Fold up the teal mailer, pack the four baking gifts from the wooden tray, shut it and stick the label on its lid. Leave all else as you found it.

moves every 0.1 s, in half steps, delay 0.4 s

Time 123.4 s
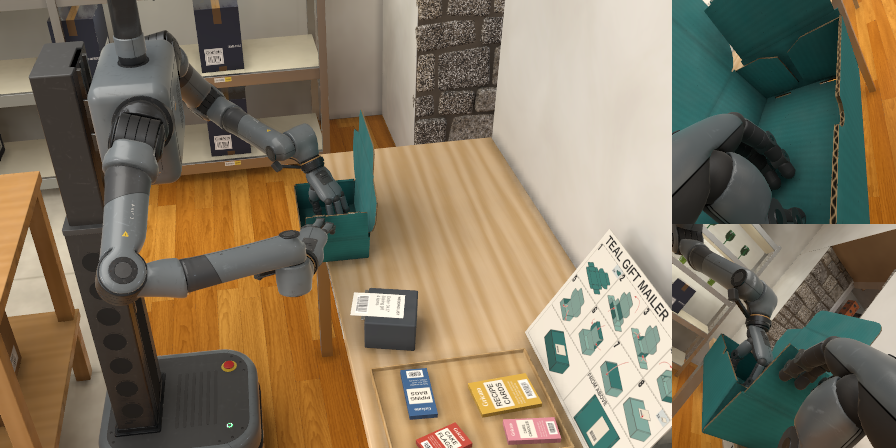C535 R480782622513579560517439577088t517495624i528598625m506602624r483600621e393735542 L484801681501600500433501574028t516475623i526431624m506431624r485430621e401751758

R504494531496488501500t500504500i500499500m500498500
R502498531498490502500t500502500m500498500r500497500
R502502531500490500500t500504499i500499499m500497500
R504504533500490500500t500501499i500501499r500498500
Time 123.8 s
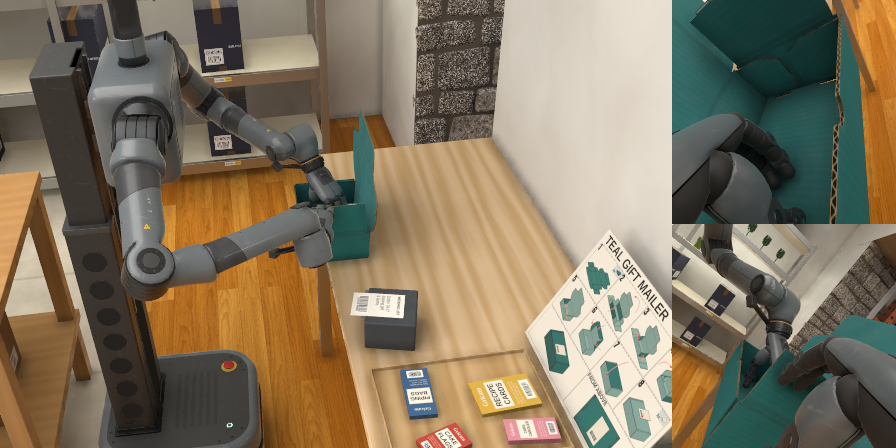C535 R481778629503586551504449586070t517509625i528591626m506598625r483596621e407730540 L484801681501600500433501574028t516475623i526431624m506431624r485430621e401751758

R504506531500490500500t500504499i500499499m500497500r500497500
R502510533500492500500t500504499i500498499m500496500r501494500
R502518533500494500500t500508499i500495500m500494500r501493500
R502526533504494501500t500508499i500494500m500493500
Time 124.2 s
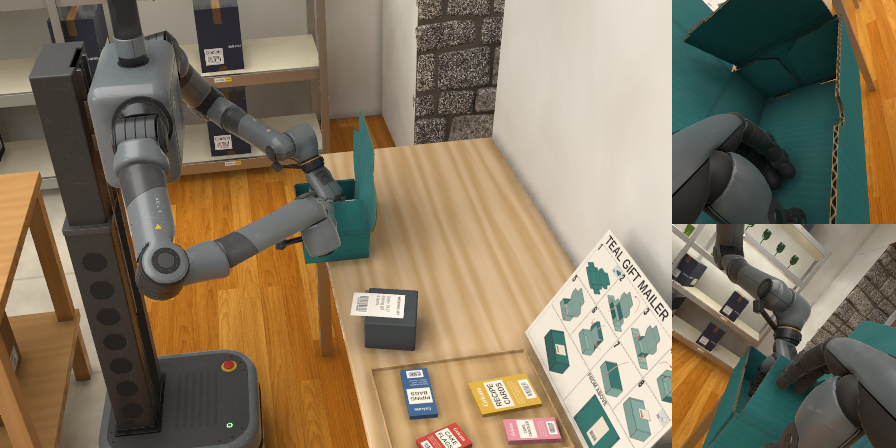C535 R481777635499587550498450587062t517513625i527587626m506594625r483593621e413732542 L484801680501600500433501574028t516476623i526431624m506431624r485430621e401751758

R505532527508494502500t500492500i500501499
R506534522506494501500
R509534516496496499500t500489500i500505499
R508530512484498497500i500501500m500499500r500498500
